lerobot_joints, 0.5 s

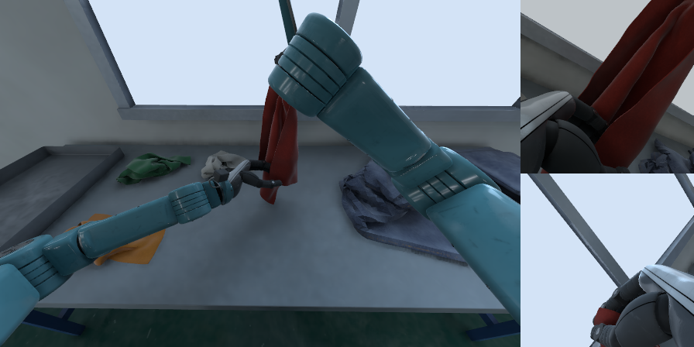R joints 95 13 -55 111 3 -106 141, 619 -45 415, 85 49 -17, 50 -87 0, 0, tips 16 42 123, 21 54 125, 5 54 125. L joints 66 35 -67 115 17 -33 127, 552 -40 159, 9 -96 -26, -100 -9 0, 32, tips 15 -23 125, 21 -71 125, 4 -71 125. Torso joints 204. Base. Head 0 40. Camera 198 0 467, 77 0 -64, 0 -100 0
{"right_j1.pos": 94.7, "right_j2.pos": 12.5, "right_j3.pos": -54.7, "right_j4.pos": 110.7, "right_j5.pos": 2.8, "right_j6.pos": -106.2, "right_j7.pos": 140.7, "right_grip.pos": 0, "right_thumb_x.pos": 16.4, "right_thumb_y.pos": 41.6, "right_thumb_z.pos": 123.4, "right_index_x.pos": 21.0, "right_index_y.pos": 54.4, "right_index_z.pos": 125.0, "right_middle_x.pos": 4.6, "right_middle_y.pos": 54.3, "right_middle_z.pos": 125.2, "left_j1.pos": 65.9, "left_j2.pos": 35.3, "left_j3.pos": -67.1, "left_j4.pos": 114.8, "left_j5.pos": 16.6, "left_j6.pos": -33.1, "left_j7.pos": 127.0, "left_grip.pos": 34, "left_thumb_x.pos": 15.2, "left_thumb_y.pos": -23.5, "left_thumb_z.pos": 124.6, "left_index_x.pos": 20.9, "left_index_y.pos": -70.8, "left_index_z.pos": 125.2, "left_middle_x.pos": 4.4, "left_middle_y.pos": -70.6, "left_middle_z.pos": 125.2, "t1.pos": 204.2, "forward.pos": 0.0, "left.pos": 0.0, "turn_left.pos": 0.0, "pan.pos": 0.0, "tilt.pos": 40.0}

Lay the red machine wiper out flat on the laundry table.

{"right_j1.pos": 94.7, "right_j2.pos": 12.5, "right_j3.pos": -54.7, "right_j4.pos": 110.7, "right_j5.pos": 2.8, "right_j6.pos": -106.2, "right_j7.pos": 140.7, "right_grip.pos": 0, "right_thumb_x.pos": 16.2, "right_thumb_y.pos": 51.4, "right_thumb_z.pos": 119.9, "right_index_x.pos": 20.3, "right_index_y.pos": 47.3, "right_index_z.pos": 122.3, "right_middle_x.pos": 4.0, "right_middle_y.pos": 51.3, "right_middle_z.pos": 123.2, "left_j1.pos": 65.9, "left_j2.pos": 35.3, "left_j3.pos": -67.1, "left_j4.pos": 114.8, "left_j5.pos": 16.6, "left_j6.pos": -33.1, "left_j7.pos": 127.0, "left_grip.pos": 16, "left_thumb_x.pos": 15.3, "left_thumb_y.pos": -32.2, "left_thumb_z.pos": 124.6, "left_index_x.pos": 20.9, "left_index_y.pos": -62.9, "left_index_z.pos": 125.2, "left_middle_x.pos": 4.4, "left_middle_y.pos": -60.7, "left_middle_z.pos": 125.3, "t1.pos": 204.2, "forward.pos": 0.0, "left.pos": 0.0, "turn_left.pos": 0.0, "pan.pos": 0.0, "tilt.pos": 40.0}
